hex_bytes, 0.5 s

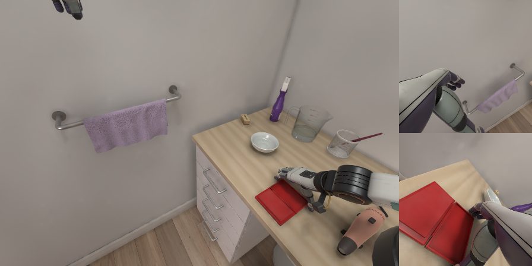R 329 543 333, 13 99 6, -47 0 89, 93, tips 14 -23 115, 21 116 112, 4 117 115, -12 118 112, -29 113 89. L -230 19 389, 0 100 0, 50 0 -86, 93, tips 15 10 122, 21 -103 119, 4 -105 123, -13 -106 119, -28 -102 98. Camera 1326, 0 63 77, 100 0 0

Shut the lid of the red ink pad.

7F87FD7CB800800800000800800800800800800800800800800800800800800800800800800800800800000800800800800800800800800800800800800800800800
